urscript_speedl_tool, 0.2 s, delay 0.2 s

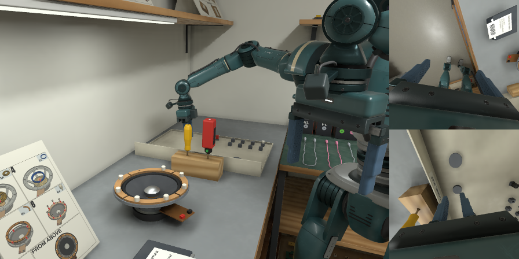R -16 416 1226, 14 99 -6, 33 2 95, 28. L 201 188 413, 0 100 0, -55 0 83, 110. Base. Camera 524, 1 30 95, 100 -2 0

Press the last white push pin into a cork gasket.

speedl(in_tool([-0.124, 0.162, 0.092, 0.02, -0.05, -0.01]), a=5) # right
rq_move(191) # right
speedl(in_tool([0.000, 0.000, 0.000, 0.00, 0.00, 0.00]), a=5) # left
rq_move(0) # left
set_base([0.000, 0.000, 0.00])
